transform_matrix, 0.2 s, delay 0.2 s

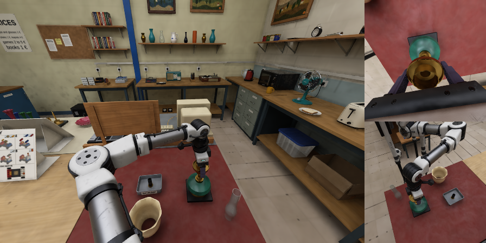R 689 -148 998, 0 -9 -100, 100 -2 0, 77. Base. Camera 260 -10 1499, 87 -10 -49, -11 -99 0
matrix: 0.015 1.000 -0.004 0.689 0.996 -0.016 -0.091 -0.148 -0.091 -0.002 -0.996 0.998; gripper: 0.077
base: 0.000 0.000 0.000

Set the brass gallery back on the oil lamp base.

matrix: 0.016 1.000 -0.003 0.689 0.996 -0.016 -0.091 -0.148 -0.091 -0.002 -0.996 0.995; gripper: 0.067
